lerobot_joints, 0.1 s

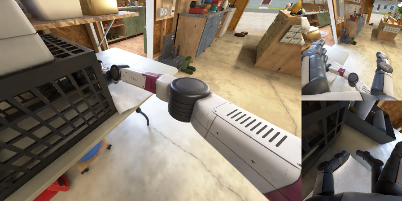R joints 119 -14 89 32 106 23 -143, 885 242 777, 50 72 -48, 85 -30 43, 20, tips 0 -20 145, 23 103 129, 0 18 146, -23 103 129. L joints 170 1 143 99 59 114 -28, 478 -59 1360, 89 -41 -21, -42 -91 0, 126, tips 0 76 145, 23 -74 147, 0 -74 147, -23 -74 147. Torso joints 10. Head -7 46. Camera 346 -10 1126, 69 -9 -72, -12 -99 0
{"right_j1.pos": 119.2, "right_j2.pos": -13.5, "right_j3.pos": 88.5, "right_j4.pos": 32.1, "right_j5.pos": 105.8, "right_j6.pos": 23.2, "right_j7.pos": -143.1, "right_grip.pos": 16, "right_thumb_x.pos": 0.0, "right_thumb_y.pos": -19.7, "right_thumb_z.pos": 144.9, "right_index_x.pos": 23.0, "right_index_y.pos": 102.5, "right_index_z.pos": 129.3, "right_middle_x.pos": 0.0, "right_middle_y.pos": 18.3, "right_middle_z.pos": 146.5, "right_ring_x.pos": -23.0, "right_ring_y.pos": 102.6, "right_ring_z.pos": 128.9, "left_j1.pos": 169.5, "left_j2.pos": 1.1, "left_j3.pos": 142.9, "left_j4.pos": 98.7, "left_j5.pos": 59.4, "left_j6.pos": 114.2, "left_j7.pos": -27.8, "left_grip.pos": 100, "left_thumb_x.pos": 0.0, "left_thumb_y.pos": 75.7, "left_thumb_z.pos": 144.9, "left_index_x.pos": 23.0, "left_index_y.pos": -74.0, "left_index_z.pos": 146.6, "left_middle_x.pos": 0.0, "left_middle_y.pos": -74.0, "left_middle_z.pos": 146.6, "left_ring_x.pos": -23.0, "left_ring_y.pos": -74.0, "left_ring_z.pos": 146.6, "t1.pos": 10.1, "pan.pos": -7.0, "tilt.pos": 45.7}

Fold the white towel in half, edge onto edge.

{"right_j1.pos": 121.4, "right_j2.pos": -13.3, "right_j3.pos": 86.7, "right_j4.pos": 33.5, "right_j5.pos": 104.7, "right_j6.pos": 22.7, "right_j7.pos": -136.1, "right_grip.pos": 16, "right_thumb_x.pos": 0.0, "right_thumb_y.pos": -19.5, "right_thumb_z.pos": 145.1, "right_index_x.pos": 23.0, "right_index_y.pos": 102.6, "right_index_z.pos": 129.5, "right_middle_x.pos": 0.0, "right_middle_y.pos": 18.2, "right_middle_z.pos": 146.5, "right_ring_x.pos": -23.0, "right_ring_y.pos": 102.7, "right_ring_z.pos": 128.8, "left_j1.pos": 169.5, "left_j2.pos": 1.1, "left_j3.pos": 142.9, "left_j4.pos": 98.7, "left_j5.pos": 59.4, "left_j6.pos": 114.1, "left_j7.pos": -27.7, "left_grip.pos": 100, "left_thumb_x.pos": 0.0, "left_thumb_y.pos": 75.8, "left_thumb_z.pos": 144.9, "left_index_x.pos": 23.0, "left_index_y.pos": -74.1, "left_index_z.pos": 146.5, "left_middle_x.pos": 0.0, "left_middle_y.pos": -74.1, "left_middle_z.pos": 146.5, "left_ring_x.pos": -23.0, "left_ring_y.pos": -74.1, "left_ring_z.pos": 146.5, "t1.pos": 10.2, "pan.pos": -6.9, "tilt.pos": 45.7}
